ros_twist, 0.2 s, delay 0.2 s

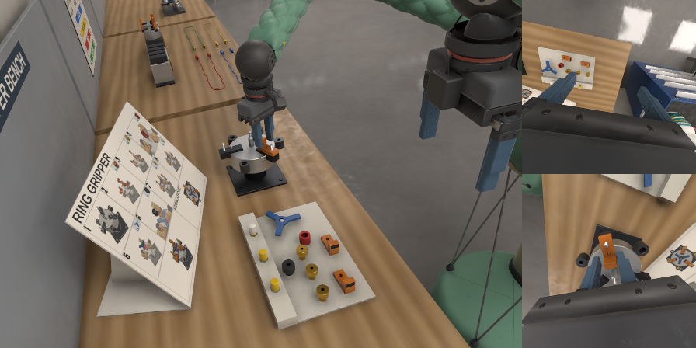R 805 -187 140, 0 0 -100, 84 55 0, 30. L 655 301 375, 0 0 -100, 0 100 0, 110. Camera 964 657 686, -13 -78 -61, -97 24 -10

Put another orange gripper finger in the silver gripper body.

right_twist: {linear: {x: -0.024, y: 0.099, z: 0.086}, angular: {x: 0.00, y: 0.00, z: -0.20}}
right_gripper: {position: 0.030}
left_twist: {linear: {x: 0.000, y: 0.000, z: 0.000}, angular: {x: 0.00, y: 0.00, z: 0.00}}
left_gripper: {position: 0.110}
